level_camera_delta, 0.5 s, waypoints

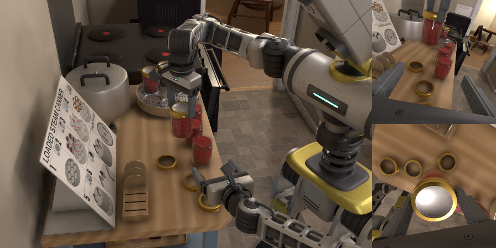R -9 647 976, 0 100 1, -73 0 69, 69. L 78 713 789, -32 18 93, 94 0 33, 94. Base. Camera 891, 0 59 81, 100 -1 0

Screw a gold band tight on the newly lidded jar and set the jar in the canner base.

R501499499499369499489 L472499550 B500500500
